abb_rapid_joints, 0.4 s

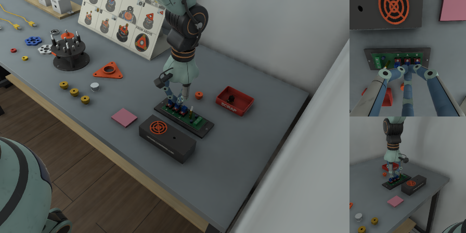R joints 11 38 103 2 34 -77, 494 -94 57, 1 0 -100, 42 91 1, 0, tips 0 -7 147, 7 4 147, -6 4 148. Torso joints 321. Base. Camera 65 -444 565, 53 44 -73, 69 -72 7
MoveAbsJ [10.7,38.2,103.4,1.6,34.0,-77.5], vmax, fine, tool0;
g_MoveTo 0.0;
Set_thumb [0.0,-6.6,147.0];
Set_index [6.8,4.2,146.9];
Set_middle [-6.2,3.9,147.8];
Set_torso [321.0];
Set_base [0.0,0.0,0.0];

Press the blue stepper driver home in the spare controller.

MoveAbsJ [10.7,39.4,103.0,1.7,33.3,-77.6], vmax, fine, tool0;
Set_thumb [0.0,4.4,141.0];
Set_index [-6.2,-3.8,138.9];
Set_middle [7.9,-4.1,138.9];
Set_base [-0.1,0.1,0.0];
